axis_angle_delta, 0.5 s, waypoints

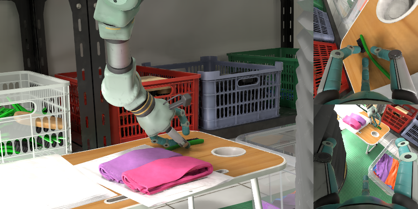R 356 -54 455, 18 87 -46, 91 -32 -25, 142, tips 0 -82 147, 71 41 147, -71 41 147. L 554 418 280, 62 -41 -67, -74 -60 -31, 28, tips 0 22 146, 20 -11 146, -18 -12 145. Camera -608 178 594, 95 24 -19, 24 -97 -5

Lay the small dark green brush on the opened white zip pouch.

right position: 0.0 0.0 0.0; rotation: -0.89 -0.44 -0.10 0.1
left position: -0.2 0.0 -0.6; rotation: 0.96 0.03 -0.26 0.1; gripper: 1.0; thumb: 0.0 -1.1 -0.2; index: -1.2 0.6 -0.4; middle: 0.9 0.7 -0.2
